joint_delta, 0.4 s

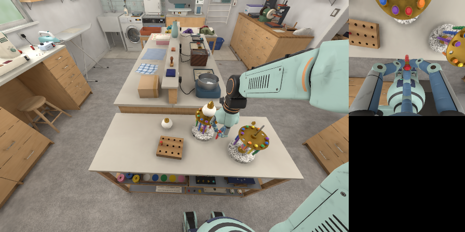R joints 1 4 117 0 51 119, 381 -6 261, 0 0 -100, -50 -87 0, 13, tips 0 -13 146, 13 7 146, -14 8 146. Torso joints 274. Base. Camera 51 210 742, 66 0 -75, 0 -100 0

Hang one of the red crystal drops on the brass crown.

R637511458516536368487t500508496i489493494m510494495
